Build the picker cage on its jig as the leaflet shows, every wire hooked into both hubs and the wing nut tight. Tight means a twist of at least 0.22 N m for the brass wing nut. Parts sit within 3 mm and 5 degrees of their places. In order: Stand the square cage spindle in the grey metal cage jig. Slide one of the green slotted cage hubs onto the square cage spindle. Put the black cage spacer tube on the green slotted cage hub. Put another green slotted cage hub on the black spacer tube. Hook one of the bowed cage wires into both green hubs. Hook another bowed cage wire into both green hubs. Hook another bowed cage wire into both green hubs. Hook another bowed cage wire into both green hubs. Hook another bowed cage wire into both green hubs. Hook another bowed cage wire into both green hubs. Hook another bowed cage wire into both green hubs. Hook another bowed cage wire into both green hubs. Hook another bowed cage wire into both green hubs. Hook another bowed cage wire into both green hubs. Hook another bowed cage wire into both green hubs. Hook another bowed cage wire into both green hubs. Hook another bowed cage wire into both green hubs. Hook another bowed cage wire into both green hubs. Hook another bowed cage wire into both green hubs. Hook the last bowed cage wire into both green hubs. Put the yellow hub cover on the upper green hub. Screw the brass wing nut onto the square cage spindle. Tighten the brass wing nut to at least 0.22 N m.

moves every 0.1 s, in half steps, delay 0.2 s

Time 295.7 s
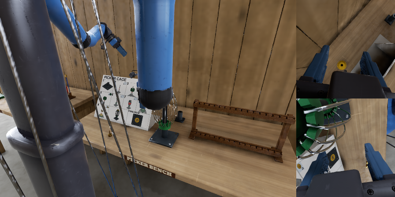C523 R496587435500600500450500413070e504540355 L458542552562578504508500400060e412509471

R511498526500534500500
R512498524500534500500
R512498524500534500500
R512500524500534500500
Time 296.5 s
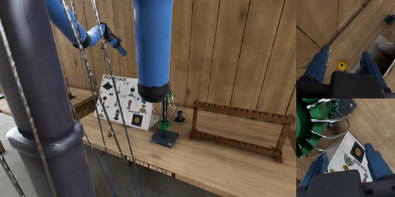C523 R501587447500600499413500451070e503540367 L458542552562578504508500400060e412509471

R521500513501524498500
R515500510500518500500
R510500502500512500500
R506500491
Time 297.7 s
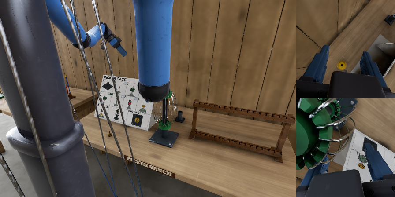C523 R506587448500600500404500472070e504540368 L458542552562578504507500400060e412509471

R499498513500502500500
R496496509500496500500
R489492500500488500500
R482488491500480500500
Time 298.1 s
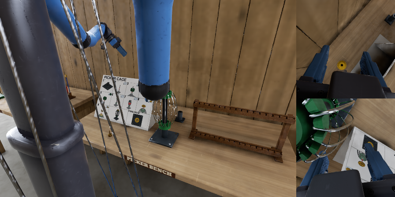C523 R505587450500600500404500473070e504540370 L458542552562578504508500400060e412509471

R478484485500470500500
R477482482500466500500
R478486478500464500500
R482492475500464500500
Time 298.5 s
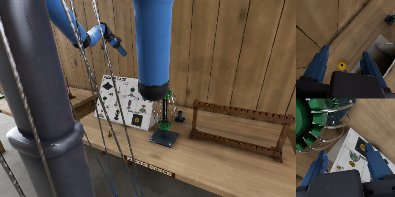C523 R501584448500600500410500456070e503540370 L458542552562578504507500400060e413509471

R484496474500464500500
R488496471499464502500
R488496471499464502500
R490498472500464500500
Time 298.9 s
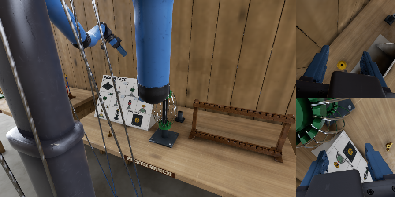C523 R497583442500600500426500433070e503540365 L458542552562578504507500400060e412509471

R493498469500464500500
R495498470500464500500
R499500470500464500500
R501500470500466500500
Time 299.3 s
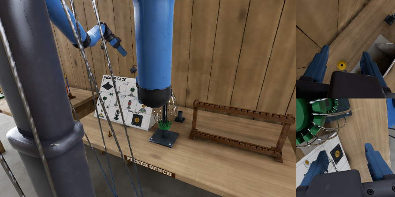C523 R495582436500600500448500415070e504540359 L458542552562578504507500400060e412509471

R501500481500480500500
hold
hold
R499500502498500499500
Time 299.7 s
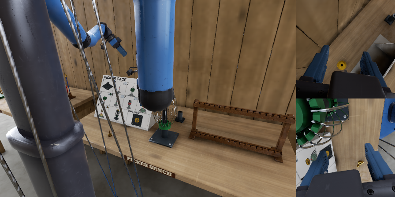C523 R495582431500600501466501406070e504540353 L458542552562578504507500400060e412509471

hold
R500498500500500500500
R501498498500500500468
R500500496500496500500
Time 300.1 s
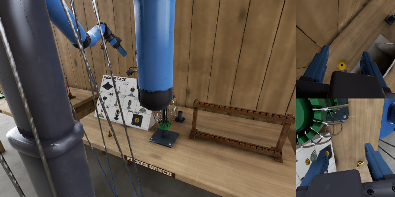C523 R495582431500600500466500406070e504540353 L458542552562578504508500400060e412509471

R500500494500492500500
R503498488500486500500
R502498484500480500500
R504500480500474500500
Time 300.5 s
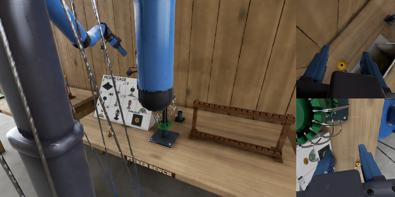C523 R495582430500600500470500405041e504540353 L458542552562578504507500400060e412509471

R506500474500468500500
R507500473500466500500
R507500473500466500500
R506498474500464500500
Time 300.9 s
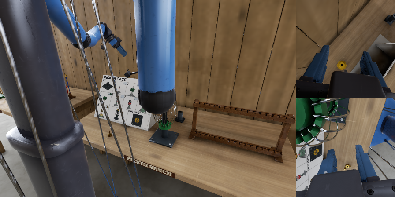C523 R496582425500600500492500400038e505540348 L458542552562578504507500400060e412509471

R507498477500464500500
R511500478500466500500
R511500478500464500500
R510500480500464500500
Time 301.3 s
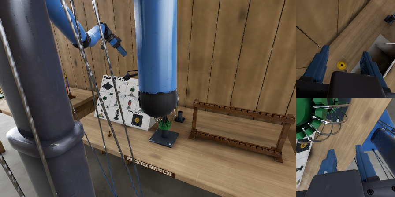C523 R498582420500600500519500402038e505539342 L458542552562578504507500400060e412509471

R513500479500466500500
R513500479500466500500
R510500480500464500500
R509498482500464500500
